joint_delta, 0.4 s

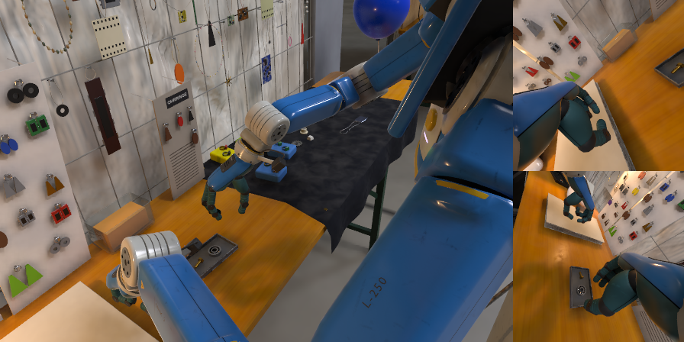R joints 37 34 -56 107 29 -66 36, 510 -4 130, -1 -1 -100, 83 56 -1, 38, tips 15 20 124, 21 73 126, 4 73 126. L joints 19 47 -34 97 31 -54 32, 579 255 81, 0 0 -100, -99 14 0, 7, tips 17 -31 106, 18 -63 108, 7 -43 74. Torso joints 713. Base. Camera 164 568 659, 36 -76 -54, -92 -38 -7

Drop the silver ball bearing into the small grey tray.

done
